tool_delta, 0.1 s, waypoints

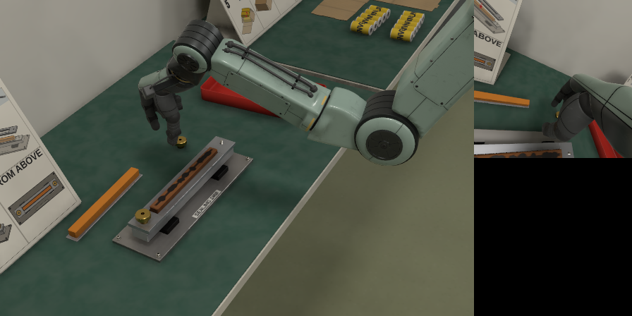R -173 766 1098, -1 100 0, -59 -1 81, 26, tips 19 25 148, 20 88 150, 8 52 89, -13 49 79. Camera 1737, -2 61 79, 100 4 0

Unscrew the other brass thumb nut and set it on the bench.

R545453500501500524501t500500500i500500500m500500500r500500499
